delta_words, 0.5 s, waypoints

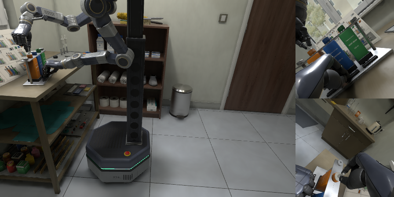R -670 242 1038, 0 100 -6, 3 -6 -100, 0, tips 16 38 125, 16 55 126, 6 44 68, -10 41 60, -22 40 54. L -617 409 1102, -58 82 0, 82 58 1, 0, tips 12 -48 121, 21 -48 125, 4 -53 127, -12 -47 121, -28 -49 110. Base. Camera 1199, 2 45 89, 100 -5 0

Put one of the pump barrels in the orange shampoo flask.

R right 0 tipnear 1 open 11t500487500i499514500m500500501r500500502l500500502 L right 1 down 4 tipaway 0t504501501i499506498m500506497r500500501l500500500 B501500500
